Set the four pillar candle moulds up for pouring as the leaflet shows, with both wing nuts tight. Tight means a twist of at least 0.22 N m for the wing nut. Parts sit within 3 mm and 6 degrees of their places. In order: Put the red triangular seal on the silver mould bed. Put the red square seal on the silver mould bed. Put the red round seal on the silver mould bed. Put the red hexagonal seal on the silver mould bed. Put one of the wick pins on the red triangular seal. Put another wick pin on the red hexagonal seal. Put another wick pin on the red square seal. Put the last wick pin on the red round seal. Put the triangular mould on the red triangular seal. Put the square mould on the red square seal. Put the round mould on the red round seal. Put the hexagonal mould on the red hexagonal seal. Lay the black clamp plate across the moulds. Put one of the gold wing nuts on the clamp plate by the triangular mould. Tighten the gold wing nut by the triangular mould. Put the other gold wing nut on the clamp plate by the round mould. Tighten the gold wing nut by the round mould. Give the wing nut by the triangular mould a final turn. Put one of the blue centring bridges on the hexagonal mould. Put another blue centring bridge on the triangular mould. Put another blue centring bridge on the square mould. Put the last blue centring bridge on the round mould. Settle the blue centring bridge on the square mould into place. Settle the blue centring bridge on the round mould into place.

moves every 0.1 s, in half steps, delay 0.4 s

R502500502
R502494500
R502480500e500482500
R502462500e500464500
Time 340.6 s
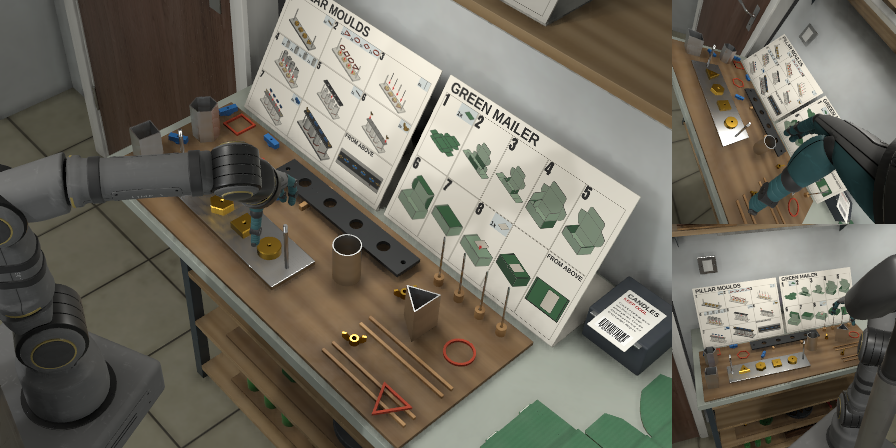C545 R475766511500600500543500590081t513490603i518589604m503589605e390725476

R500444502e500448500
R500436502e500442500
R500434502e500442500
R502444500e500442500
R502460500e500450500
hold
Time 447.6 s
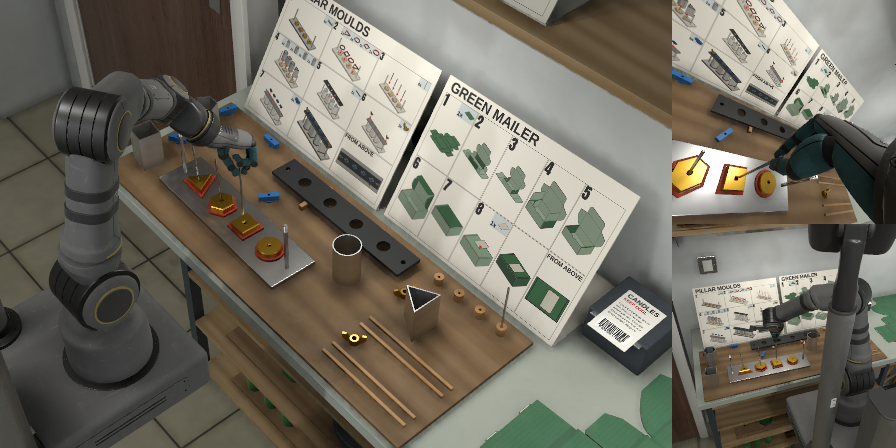C545 R458799574503600501598497518000t513533604i514547605m506537561e420712500

hold
R502500498
R502500498
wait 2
R502510498
R502520498
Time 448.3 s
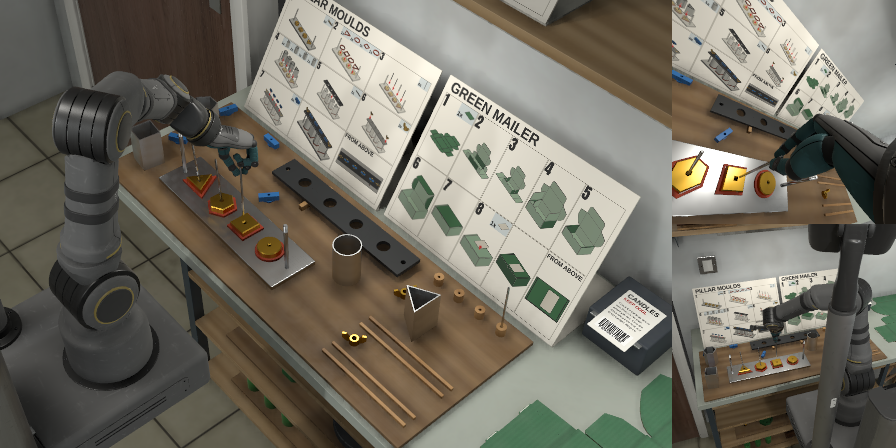C545 R458799574503600501598497518000t513533604i514547605m506537561e420712500

R502522498
R502520498
R502514498
R502512500
R502508500
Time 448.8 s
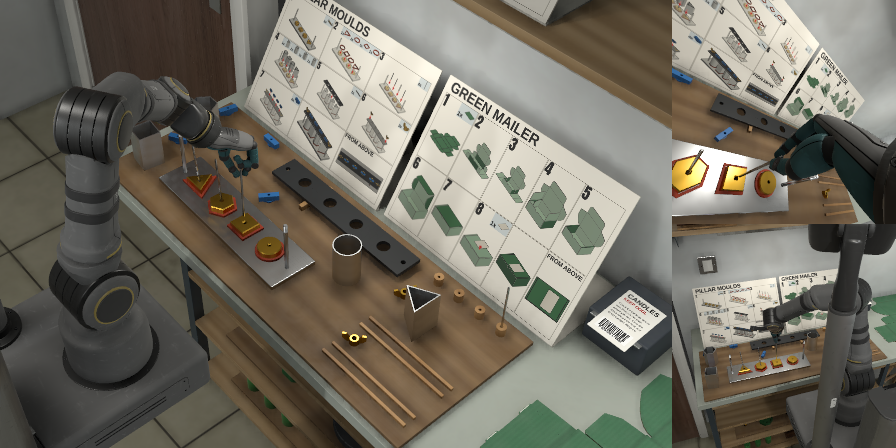C545 R458801574503600501598497518000t513533604i514547605m506537561e421712500

R502508500
R502508498
R502510498
R502512498
R502516500
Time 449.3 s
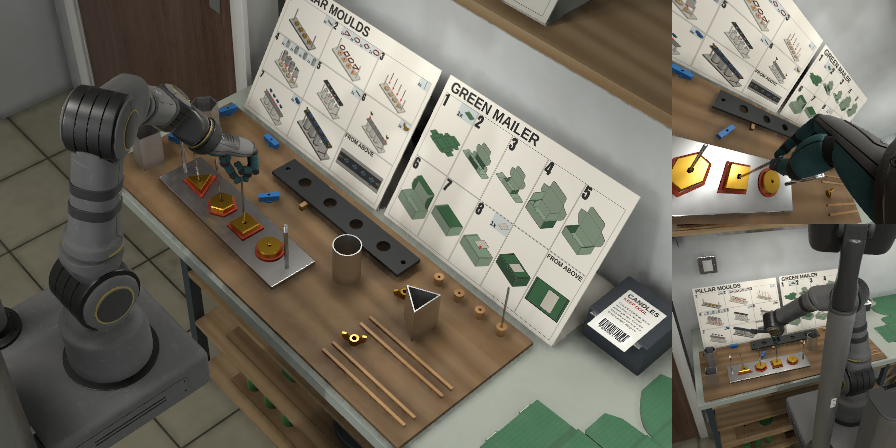C545 R458803574503600501598497518000t513533604i514547605m506537561e422713502

R502516500
R502516500
R500512498
R500508498
hold
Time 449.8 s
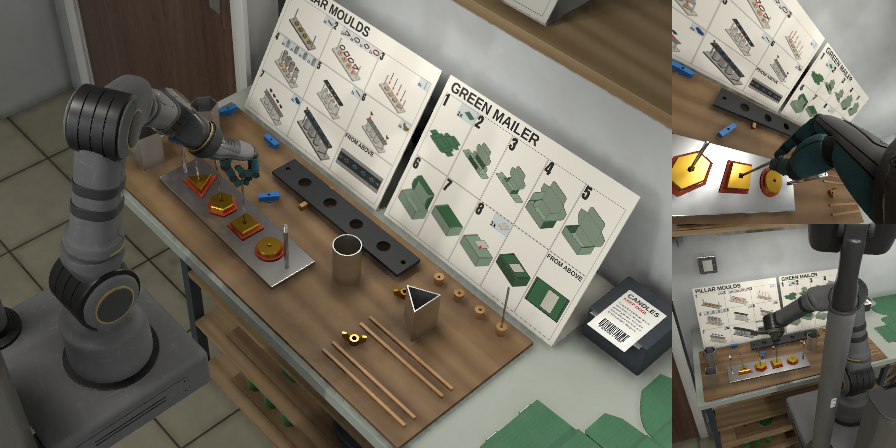C545 R458806574503600501598497518000t513533604i514547605m506537561e423713503

R502502500
hold
hold
hold
Rt500501500i500499500
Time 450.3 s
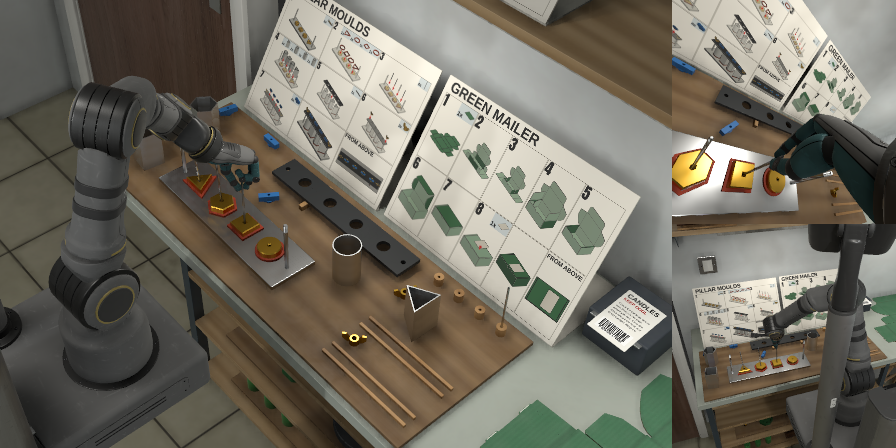C545 R458808573503600501598497518000t513533604i514547605m506537561e424713504

Rt500499500i500500501
Ri500501500
Rt500498500i500502500
Rt500497500i500503499
Rt500496500i499504500
Rt500496500m500500501
Rt500497500i499503500
Rt500498500i500502500
hold
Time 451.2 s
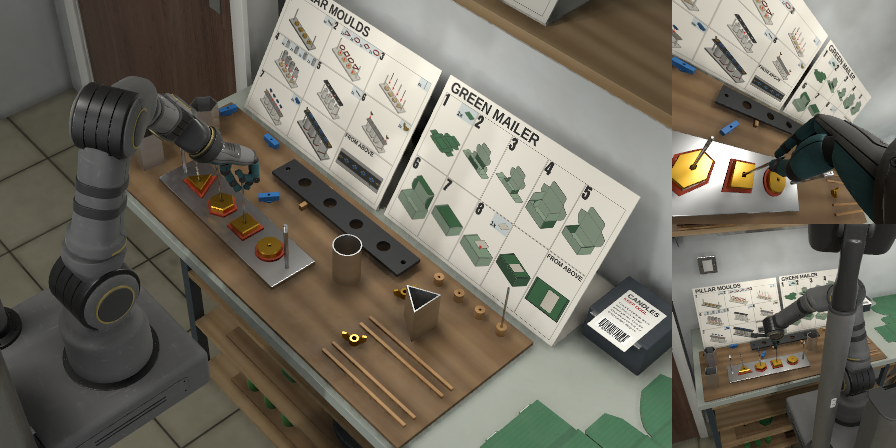C545 R458808574503600501598497518000t513530604i514549605m506537561e424714504

R502498498t500499500
R502494498
R502486498
R500478500
R500470500
R500464500
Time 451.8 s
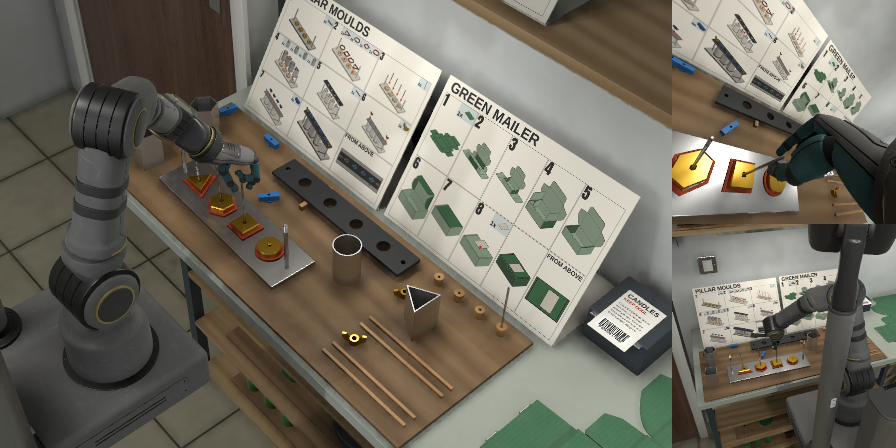C545 R458808574503600501598497518006t512527604i513552605m506537562e424713504

R511456496
R527450486498502500500
R551448474
R578456458500504500500
R600468448500506500500
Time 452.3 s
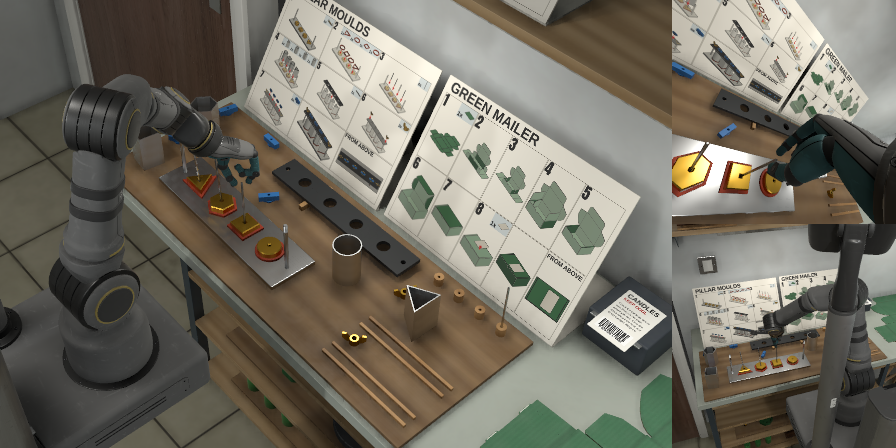C545 R458803574503600501598497519006t512526604i513552605m506537562e421712501

R616482438500506500500
R624492435500508500500
R629500432500508500500
R631502432500508500500
R631502432500510500500
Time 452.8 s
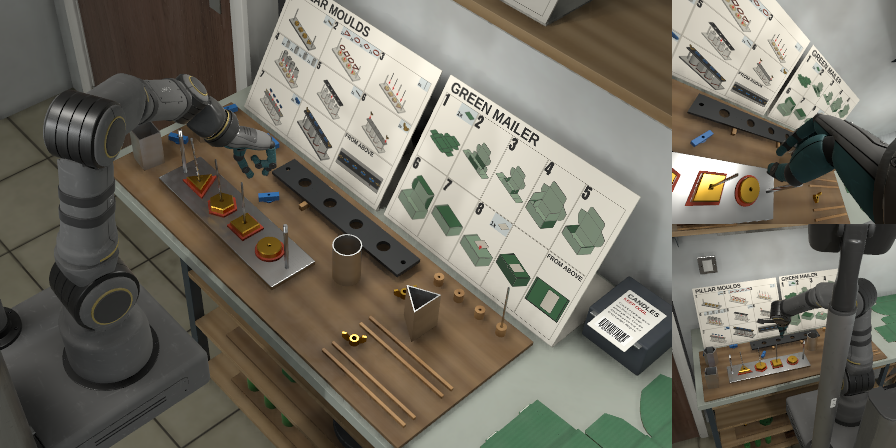C545 R470795567503600501599497516006t512526604i513552605m506537562e418711496

R631502430500510500500
R631502430500510500500
R631502430500510500500e563516496
R629502430500510500500
R631502430500510500500
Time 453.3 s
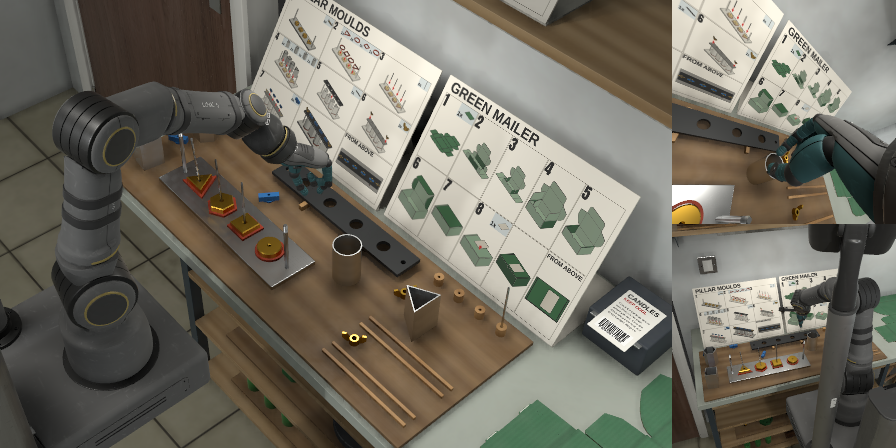C545 R495794554502600500599498511006t512526604i513552605m506537562e425712496

R629502430500510500500
R631502430500510500500
R629502430500510500500
R629504432500510500500
R629504432500510500500
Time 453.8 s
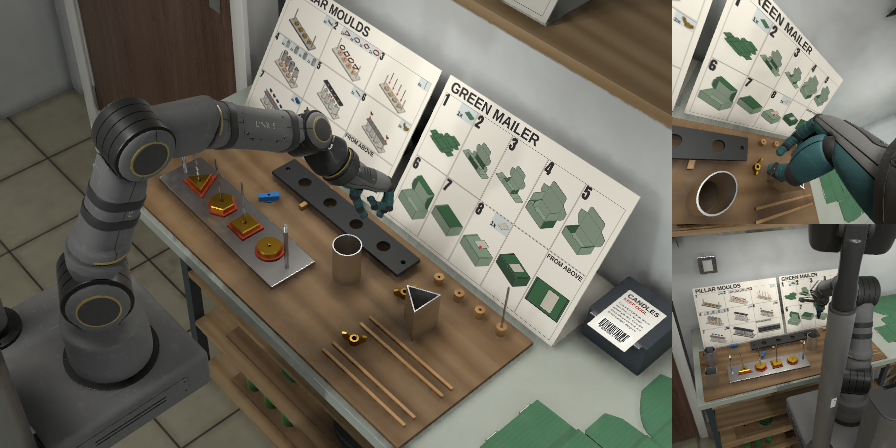C545 R520795541501600500600499504006t512526604i513552605m506537562e438716495

R629504432500510500500
R631502430500508500500
R624512433500508500500
R611526439
R589540452500504498500
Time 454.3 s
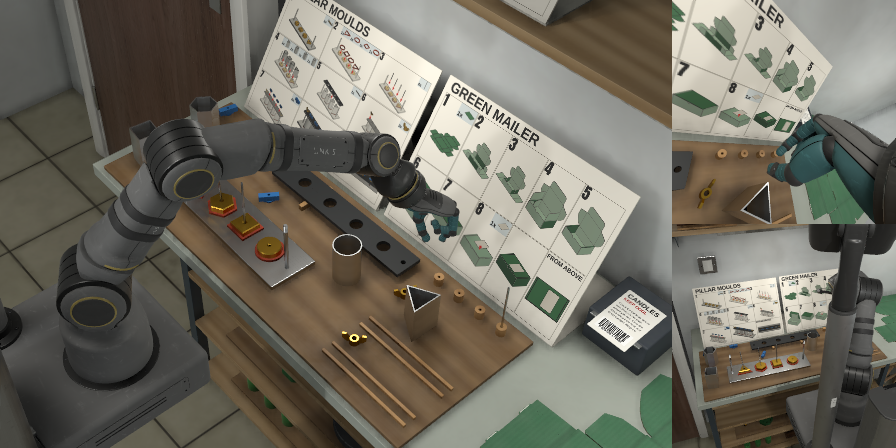C545 R546795528500600500600500497006t512526604i513552605m506537562e454725493

R564548466
R540542478500502498500
R522528489
hold
hold
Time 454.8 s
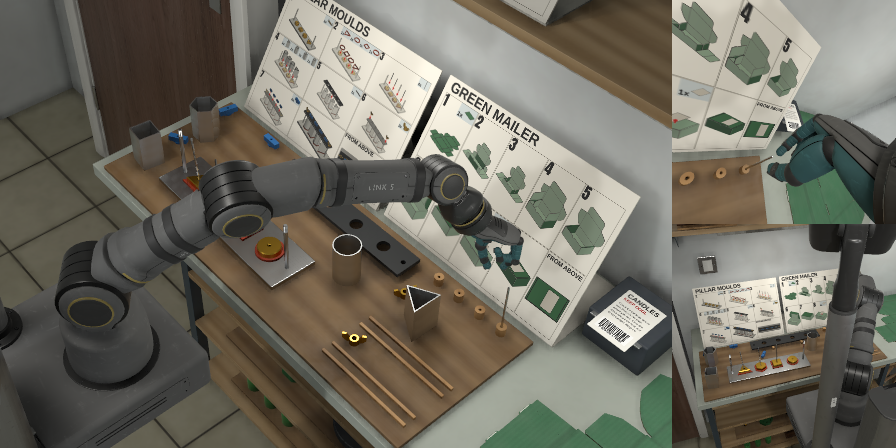C545 R568800516500600500600500493006t512526604i513552605m506537562e468742491

hold
hold
hold
hold
hold
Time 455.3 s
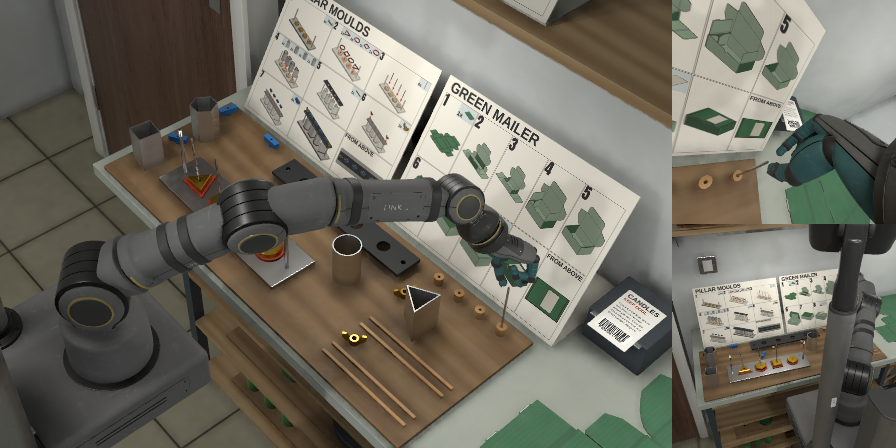C545 R571804514500600500600500492006t512526604i513552605m506537562e471746491

R498498502
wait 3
R500500500
hold
hold
R500508502t500502500i500498500
R498516502t501507498i501493498m500500499
R498526502t500503499i500497499m499500500
R498532502t500499500i500502500
R500528502m500500501
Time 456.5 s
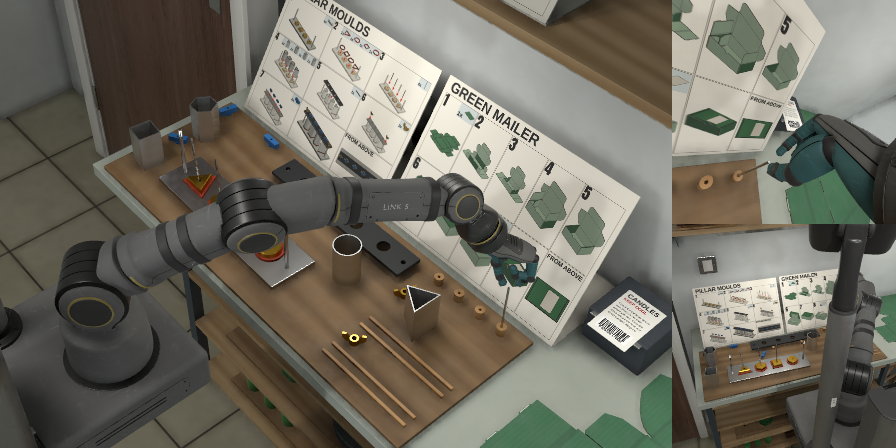C545 R571804514500600500600500492006t512526604i513552605m506537562e470745491

R500522502t500497501
R500514500
hold
hold
hold
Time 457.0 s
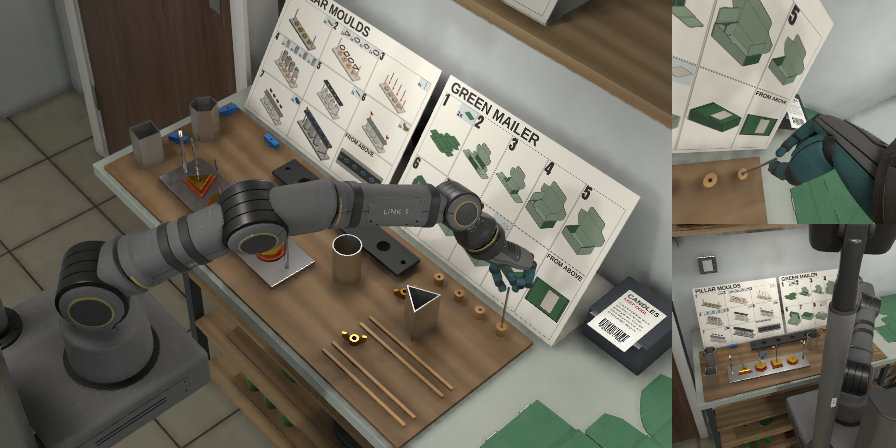C545 R571809514500600500600500492003t513528604i513551605m505537562e471746492

hold
Rt500505500i500497500
hold
hold
Rt500504500i500497500
Rt500504500i500497500
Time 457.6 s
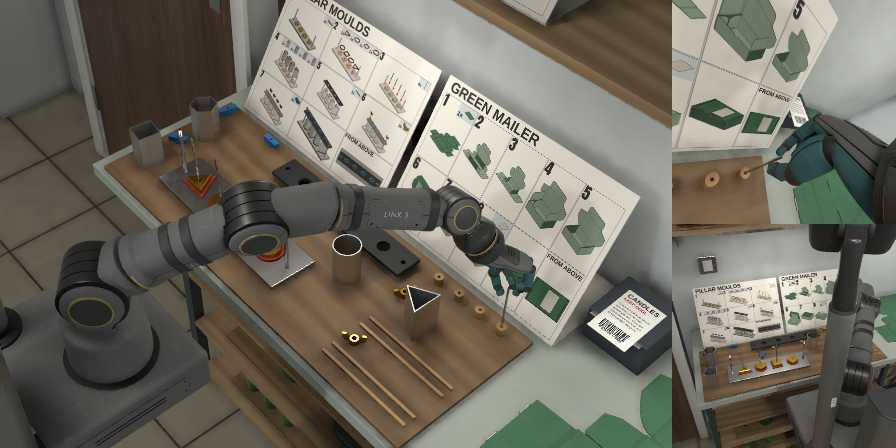C545 R571811514500600500600500492004t513527604i513552605m505537562e471747492

Rt500504500i500497500
Rt500502500
Rt500500499i500499500m500500499
hold
hold
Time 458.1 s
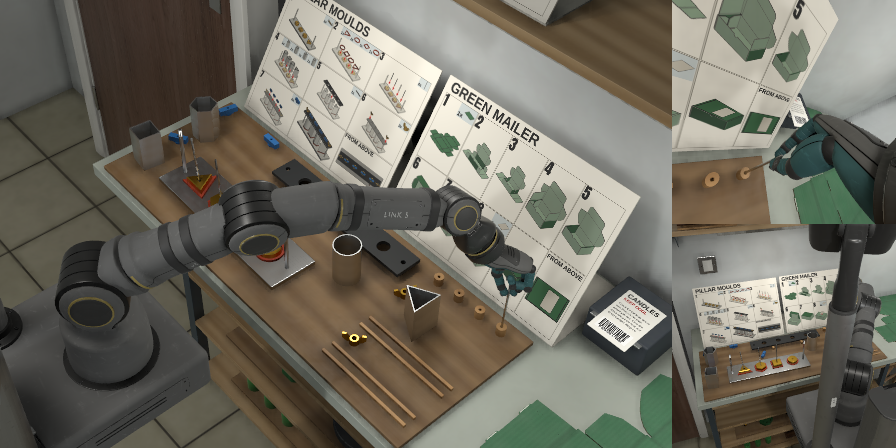C545 R571811514500600500600500492000t513533605i513548605m505537562e471747492

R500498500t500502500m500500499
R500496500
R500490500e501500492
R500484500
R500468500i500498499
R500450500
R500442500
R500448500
